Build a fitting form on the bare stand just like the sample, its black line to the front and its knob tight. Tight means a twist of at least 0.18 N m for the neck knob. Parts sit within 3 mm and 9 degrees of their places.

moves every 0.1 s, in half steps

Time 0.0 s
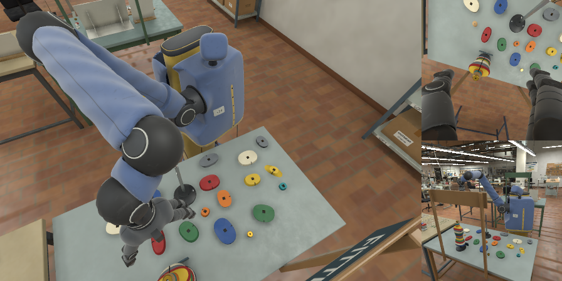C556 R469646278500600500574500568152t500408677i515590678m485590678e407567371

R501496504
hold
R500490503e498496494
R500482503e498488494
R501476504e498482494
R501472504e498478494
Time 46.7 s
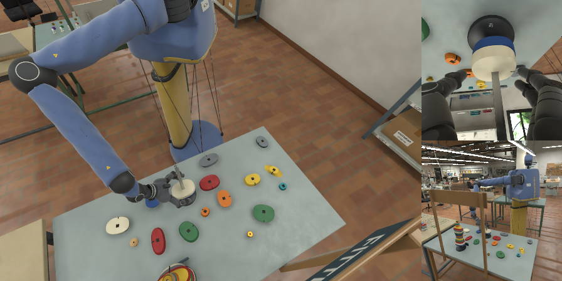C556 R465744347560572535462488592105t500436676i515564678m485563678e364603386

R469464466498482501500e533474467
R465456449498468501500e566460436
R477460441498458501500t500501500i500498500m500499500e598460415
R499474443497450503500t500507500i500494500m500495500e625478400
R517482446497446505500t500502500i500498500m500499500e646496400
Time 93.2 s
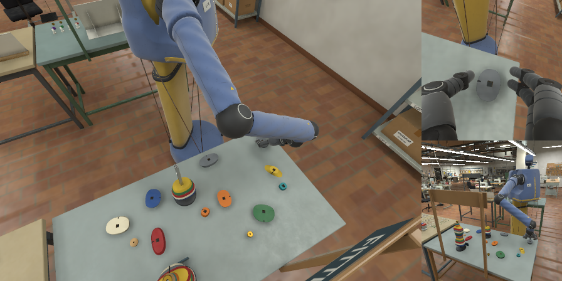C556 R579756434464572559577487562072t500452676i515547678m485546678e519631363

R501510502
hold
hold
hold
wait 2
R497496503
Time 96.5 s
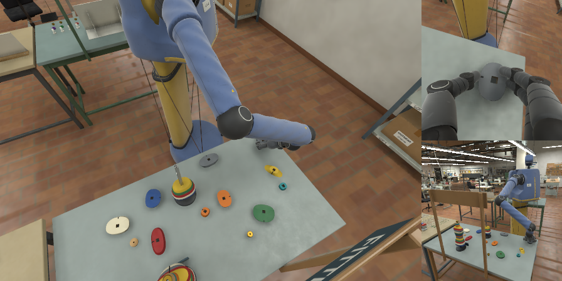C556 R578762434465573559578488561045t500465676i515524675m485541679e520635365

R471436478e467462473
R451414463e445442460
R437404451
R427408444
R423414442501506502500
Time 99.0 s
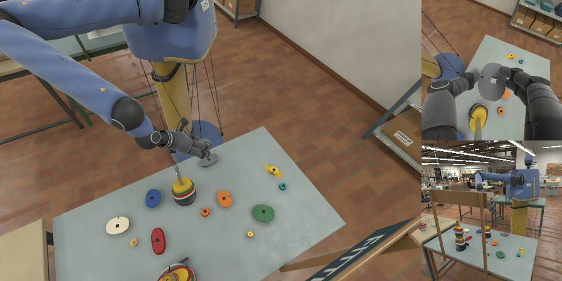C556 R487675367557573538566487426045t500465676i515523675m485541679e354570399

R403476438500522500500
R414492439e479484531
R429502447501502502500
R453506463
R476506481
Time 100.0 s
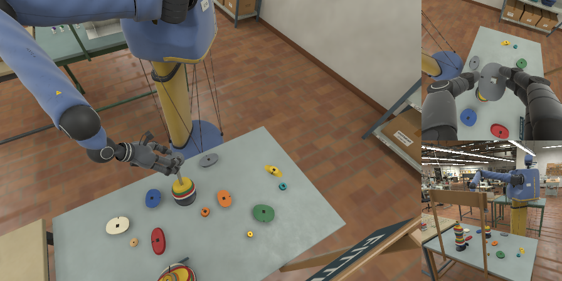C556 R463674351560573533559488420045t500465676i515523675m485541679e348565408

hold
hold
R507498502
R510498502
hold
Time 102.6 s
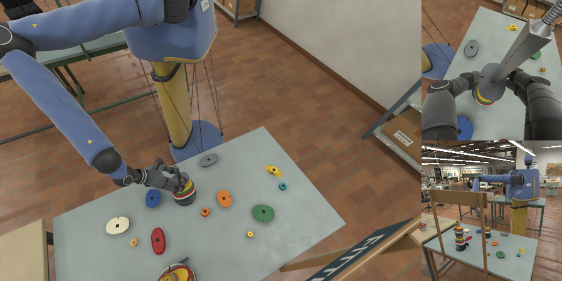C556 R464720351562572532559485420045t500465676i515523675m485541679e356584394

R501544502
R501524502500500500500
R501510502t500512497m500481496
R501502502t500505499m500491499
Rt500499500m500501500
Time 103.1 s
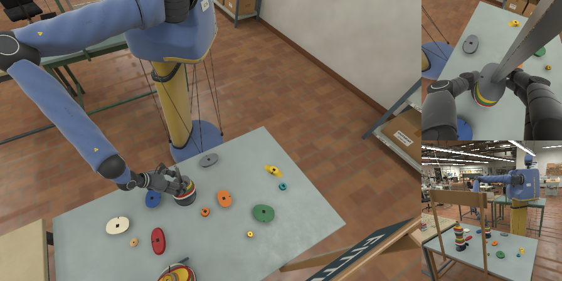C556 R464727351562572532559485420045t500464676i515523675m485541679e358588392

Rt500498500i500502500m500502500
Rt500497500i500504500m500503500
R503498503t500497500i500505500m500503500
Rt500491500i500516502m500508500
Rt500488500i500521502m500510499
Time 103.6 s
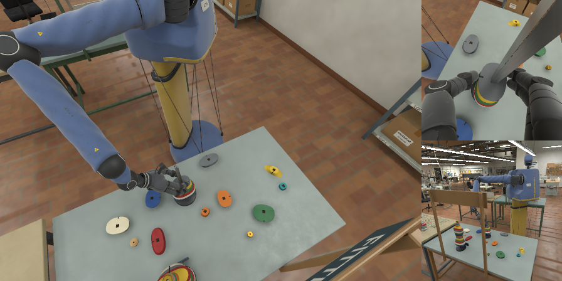C556 R464727351562572532559485420057t500459676i515531676m485546679e358588392

Ri500518502m500505499
Rm500500499
hold
Ri500502500m500498500
hold
hold
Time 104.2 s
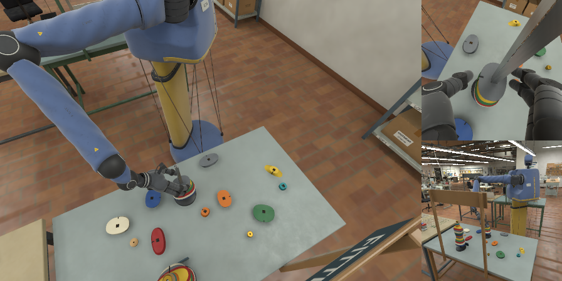C556 R464727351562572532559485420077t500449676i515549678m485550678e358588392

R490486495
R480472483498498501500t500499500i500501500m500501500
R479452460491492508500
R487436441481486518500e534442472
R508438435473480530500e546440458
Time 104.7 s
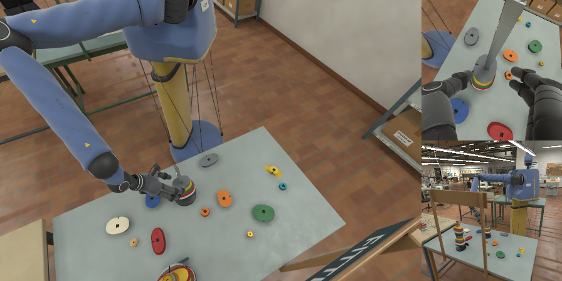C556 R459716340552581528566483427079t500449676i515549678m485550678e360578391

R534450438466474537500e563448444
R556466442461470541500e584458429
R574484451460468542500e598478420
R594506462459464538500e606504415
R607526478461462531500e614526414
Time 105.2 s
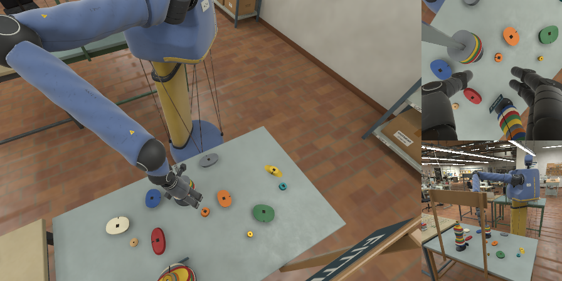C556 R477713326515599505589488456079t500449676i515550678m485550678e381569373

R608546498461462522500e603538426
R602560516459460514500e593544440
R590564526451462507500e576540454
R575564533444464502500e566538463
R562558539442468499500
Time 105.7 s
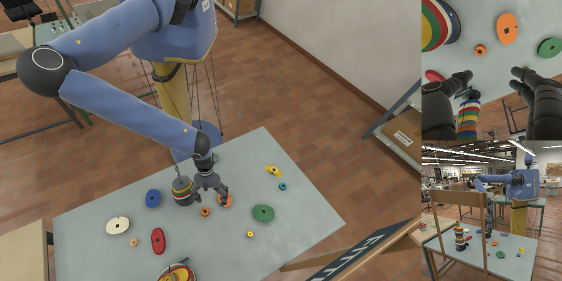C556 R502730329510593466599487496079t500449676i515550678m485550678e404579359

R552556543442472497500
R545558541451476497500
R538560539463482497500
R535560538471486496500
R531562539479490497500
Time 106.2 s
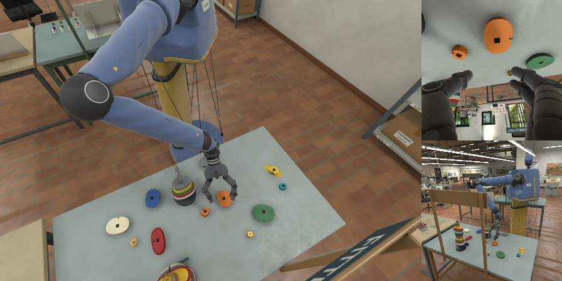C556 R514747339521575438598488518079t500449676i515550678m485550678e423593351

R529564541
R522550529496498498500
R509532516
R501514507499500498500
hold
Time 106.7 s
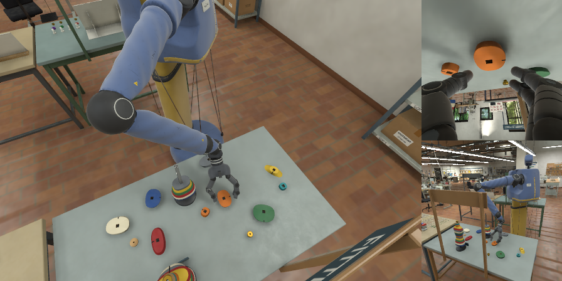C556 R517757343522573436597488520079t500449676i515550678m485550678e434604349

hold
hold
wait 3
R497496503
R494494502
hold
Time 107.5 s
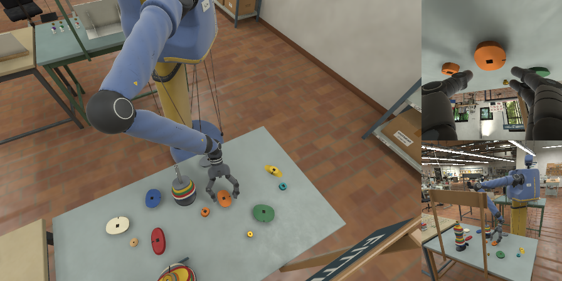C556 R517757343522573436597488520079t500449676i515550678m485550678e434604349

hold
R500500503
R500510503
R500520503
R500526503
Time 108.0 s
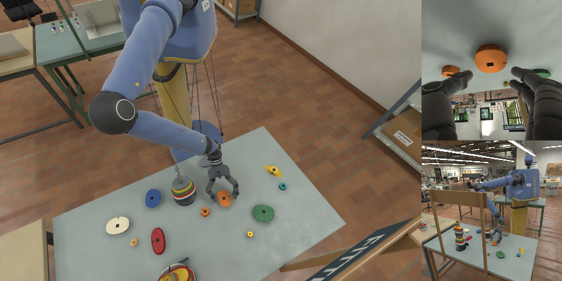C556 R517760343522573436597488520079t500449676i515550678m485550678e436606349

R498526504
R498518504
R497508503t500504500i500496500m500496500
R498502504t500512500i500488500m500488500
Rt500512500i500488500m500488500
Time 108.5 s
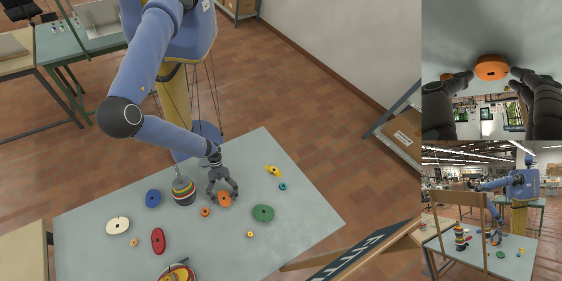C556 R517764344522573436597488520070t500453676i515545678m485546678e438609349

Rt500512500i500488500m500488500
Rt500501500i500499500m500498500
Rt500505499i500494499m500499500
Rt500511497i500489498m500495499
Rt500516496i500486497m500491498
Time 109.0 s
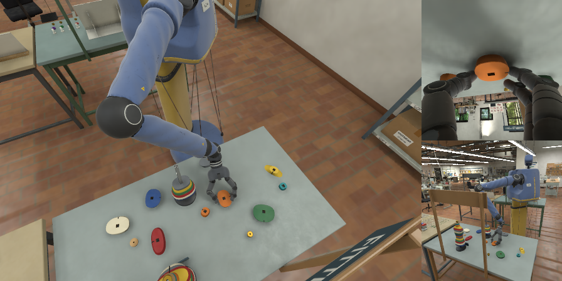C556 R517765344522573436597488520058t500459676i515543678m485536678e438609349

R498496501
R498494501t500516497i500482497m500494499
R498492501i500480496m500496499
Ri500479497
R498492501
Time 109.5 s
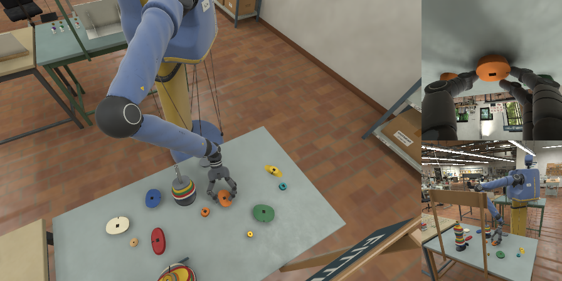C556 R517764344522573436597488520051t500462676i515544678m485527676e438609349

R498480501
R498462501
R496428498500492500500
R493396498500480500500
R490384495500468500500
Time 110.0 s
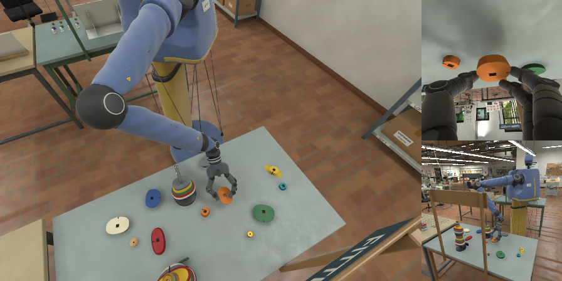C556 R516749343526573437596489527051t500462676i515545679m485527675e427597350

R492386494499456498500e392404534
R492386496499446498500
R493384501500442497500
R490384506502440499500e398390562
R488384513502438499500e405400570
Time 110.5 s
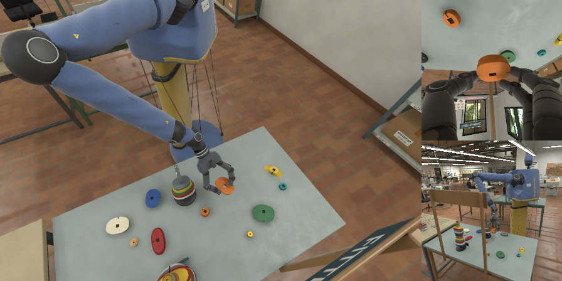C556 R515718343552574457572489569051t500462676i515545679m485526675e398569363

R479382518500438497500e419398574
R466382521500436497500e431396577
R453386522502434499500e444400576
R440392516502434499500
R426402508502434499500
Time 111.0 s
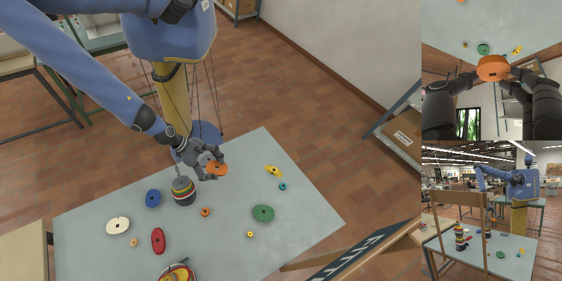C556 R504687349568573494521489597051t500462676i515545679m485526675e380540384

R413412503503434500500
R402432499503438500500
R391450492503446500500
R393472491502460499500
R402494496502476499500
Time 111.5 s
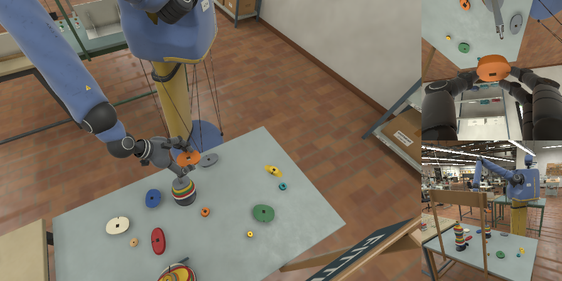C556 R477671349562573528470489595051t500462676i515545679m485526675e382521394

R424508504503488500500
R451512504
R476508502500498500500
R493502504
hold
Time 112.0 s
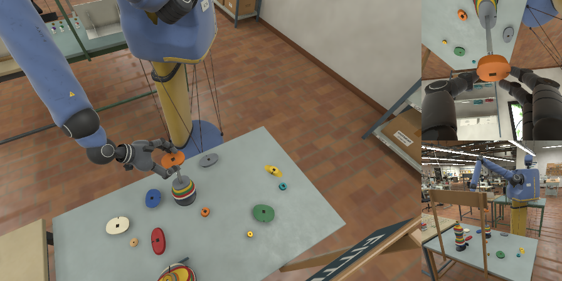C556 R465673349561573532465488593051t500462676i515545679m485526675e382520395

hold
hold
hold
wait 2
R503500503
hold
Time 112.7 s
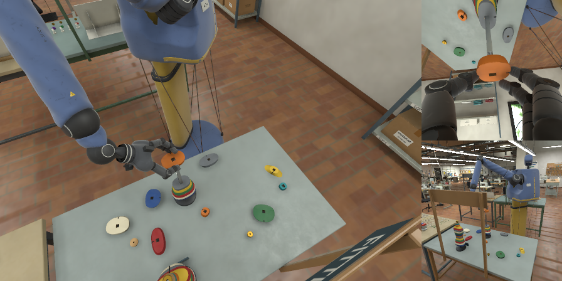C556 R465674349560573532465488593051t500462676i515545679m485526675e382520395

hold
hold
R503504500501500502500t500515497i500481497
R506520500504498505500
R506530500
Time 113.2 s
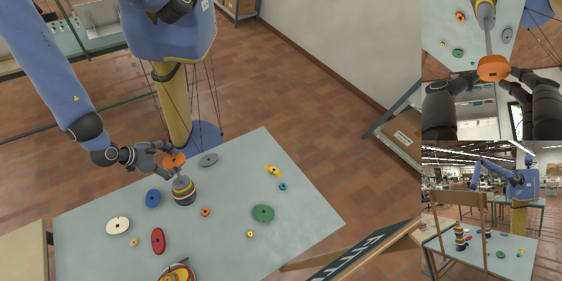C556 R465677349559573534464486592050t500463676i515545679m485526675e384522392

R504530499501500502500
R501524502
R500516503
R500512503
R501510504
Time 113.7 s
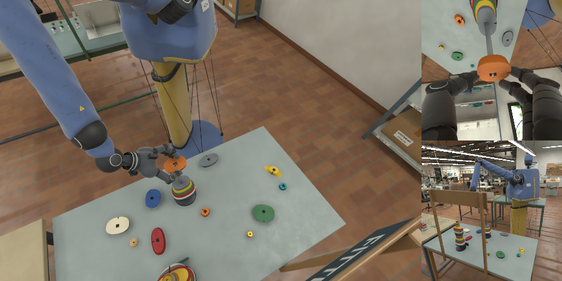C556 R465683349559573534465485592050t500463676i515546679m485526675e385526388

R501512504
R501518502
R501534502
R500552503
R500572503
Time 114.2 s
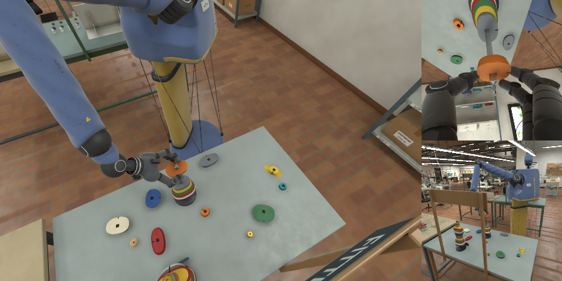C556 R465694349559573534464485592051t500463676i515545679m485526675e387532384

R501586502
R501596502
R500596503
R500582503
R501558504500500500500
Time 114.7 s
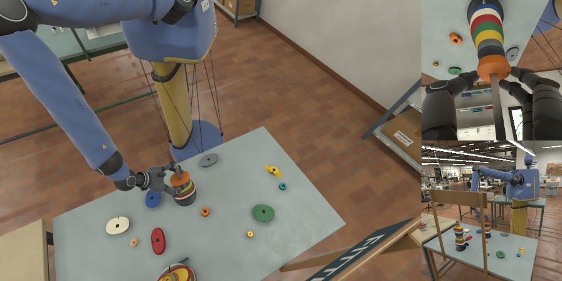C556 R465719349559573535464485592050t500463676i515546679m485526675e392550371

R500534503
R500514503
R501504504t500507498i500490499
Rt500501500i500499500
Rt500499500i500501500m500502500
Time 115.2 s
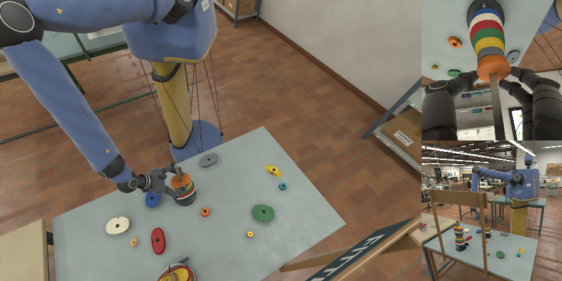C556 R465723349559573535464485592052t500462676i515546679m485526675e394555369

Rt500498500i500503500m500503500
Rt500497500i500504500m500505500
Rt500491500i500508500m500513501
Rt500484500i500513499m500522502
Rt500487500i500508499m500520502
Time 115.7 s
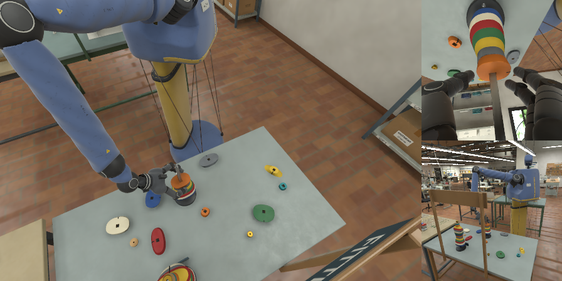C556 R466723349559573535464485592080t500449676i515557678m485544677e394555369

Rt500493500i500502499m500513501
Ri500496500
Rm500503500
Ri500497500
hold
hold
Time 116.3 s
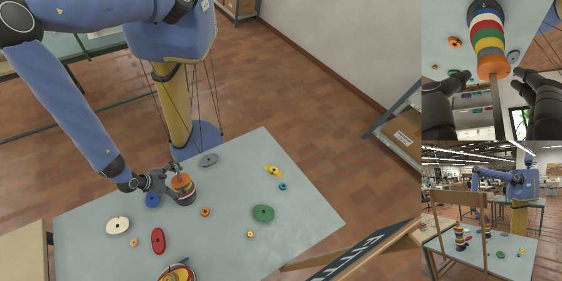C556 R466723349559573535464485592087t500445676i515555678m485554678e394555369

R488488495
R470480489t500496500i500503500m500504500
R437478485500506500500t500488500i500511500m500512500
R411484484499512498500i500511500
R392504487496520498500
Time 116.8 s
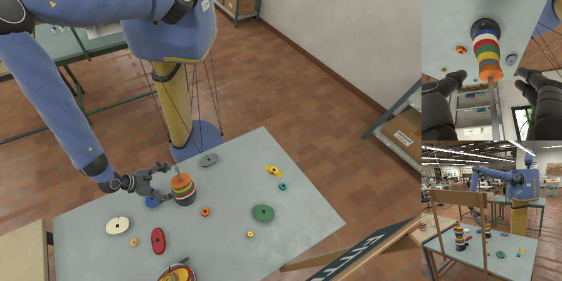C556 R450719345561573530470486594107t500434677i515564678m485564678e389551373

R391530492495528497500m500503500
R411550497495530497500t500499500
R433562499496526498500
R454556502497520500500
R476538502497514503500
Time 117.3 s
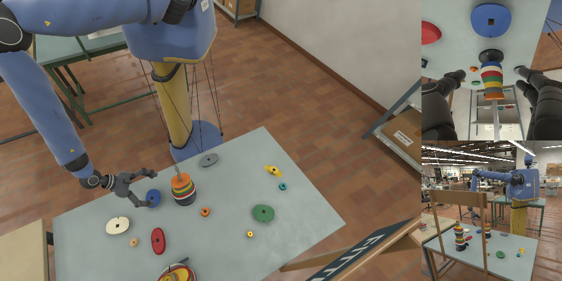C556 R429734343568572513493489599110t500433677i515566678m485566678e377563378

R488524505497508503500
R491518505498504501500
R491518502498504501500
R491520502498504501500
R491520502498504501500e482534507
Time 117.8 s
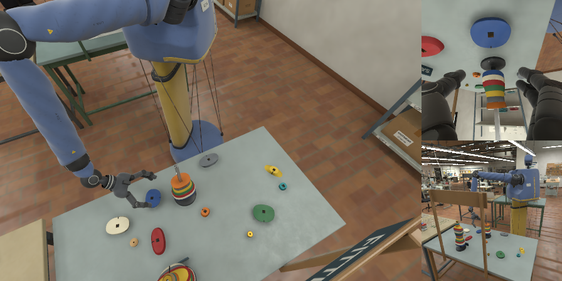C556 R426740343568573509497491600110t500433677i515566678m485566678e375569379

R493518501498504501500e452536536
R491518502498506501500e438542550
R491518505e447544545
R491522505498502501500e453554540
R495532504e454568542
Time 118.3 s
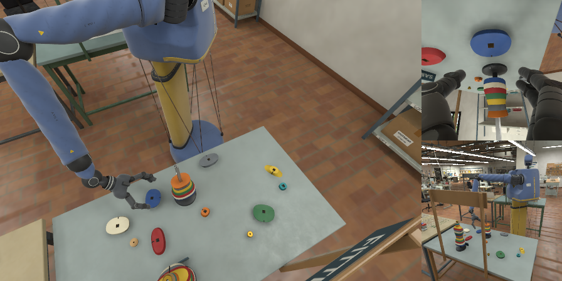C556 R423747344569573505501492600110t500433677i515566678m485566678e359579391

R497538503e455574546
R497538503501500502500e463578539
R498532504e476568531
R501526504e484556524
R501514502e495536510
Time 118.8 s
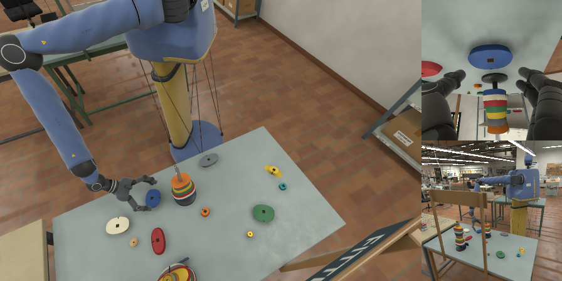C556 R423757344569572506501491600110t500433677i515566678m485566678e349596403

R503504500
hold
R503498503
hold
hold
hold
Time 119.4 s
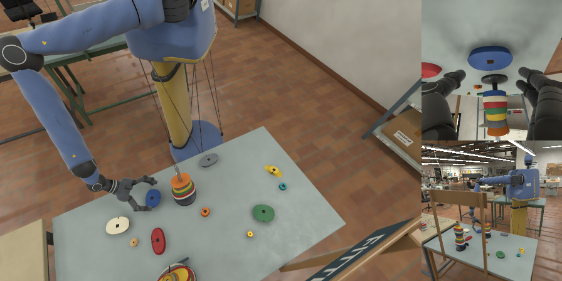C556 R423757344568573506501491600110t500433677i515566678m485566678e349597403

R503510500501502502500e500530503
R504522499e495552512
R506526498e496558514
R504526499498500501500e498556513
R501520502e501540507
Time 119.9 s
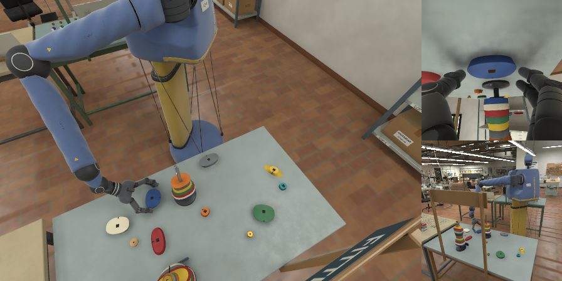C556 R423764344568573505502491600110t500433677i515566678m485566678e347607408

R501510502t500505500i500496500m500495500e503528503
Rt500513500i500488500m500488500e505518496
Ri500488500m500488500
Ri500488500m500488500
Rt500493500i500501500m500488500
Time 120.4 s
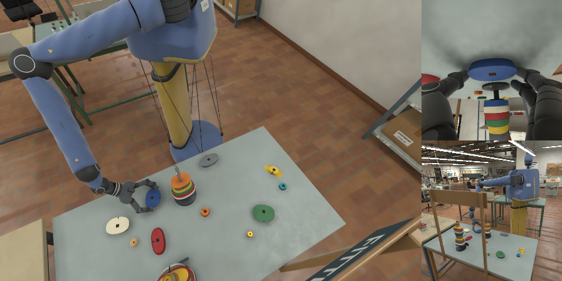C556 R423765344568573505502491600091t500441677i515558678m485551678e346610409

Rt500500501i500495500m500498500
Rt500508500i500491500m500497500
Rt500520499i500483499m500490499
Rt500518499i500483499
Rt500517499i500480499m500491499
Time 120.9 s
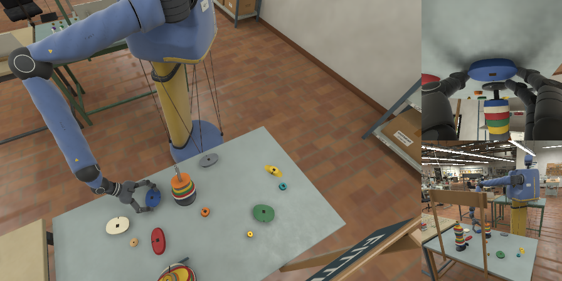C556 R423765344568573505502491600083t500443677i515558678m485539677e346610409

R503494500i500477499m500494500
R503492500m500497500
R501490502
R501480504
R501460504500498500500
